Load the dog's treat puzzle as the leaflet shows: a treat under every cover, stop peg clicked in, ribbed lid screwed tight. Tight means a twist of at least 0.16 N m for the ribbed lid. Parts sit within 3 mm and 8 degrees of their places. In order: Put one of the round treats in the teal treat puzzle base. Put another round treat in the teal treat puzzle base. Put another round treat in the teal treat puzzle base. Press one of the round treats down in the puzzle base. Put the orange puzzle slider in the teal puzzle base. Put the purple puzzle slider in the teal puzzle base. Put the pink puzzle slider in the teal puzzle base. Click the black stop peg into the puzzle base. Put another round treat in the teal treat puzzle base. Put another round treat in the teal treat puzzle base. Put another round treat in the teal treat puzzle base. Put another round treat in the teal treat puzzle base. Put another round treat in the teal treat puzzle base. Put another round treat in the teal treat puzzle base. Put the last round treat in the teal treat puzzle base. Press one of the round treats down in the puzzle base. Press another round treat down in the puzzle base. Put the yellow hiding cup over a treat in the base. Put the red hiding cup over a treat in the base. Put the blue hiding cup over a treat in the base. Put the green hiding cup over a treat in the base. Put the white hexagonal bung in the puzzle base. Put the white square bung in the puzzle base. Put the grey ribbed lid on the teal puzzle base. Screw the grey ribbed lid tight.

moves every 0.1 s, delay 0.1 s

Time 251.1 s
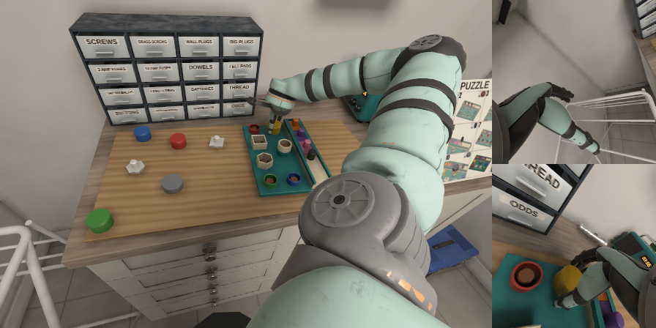C545 R534609406494600505538498592066t512500605i520578605m505578605e576529337 L384528258500600500578500437080t513510603i518411604m503410605e395510173 E448542

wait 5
R500497499500499500500
R500491499500497500500
R498485498500494499500
R489481495500491499500
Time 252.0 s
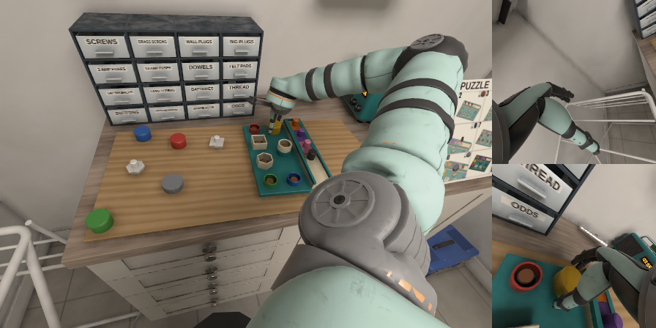C545 R534607406494600505536498593066t512499604i520578605m505578605e577528336 L384528258500600500578500437080t513510603i518411604m503410605e395510173 E448542

R477480492500489499500
R465486489499487499500
R457493487499487499500
R454496486499487499500
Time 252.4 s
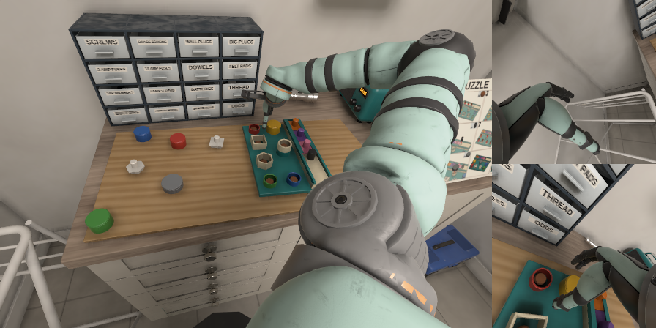C545 R521600402495600503518498598066t512499604i520578605m505578605e575528338 L384528258500600500578500437080t513510603i518411604m503410605e395510173 E448542

R454497486499487499500
R454498486500487499500e479509514
R454499486500487500500
R454499486500487500500
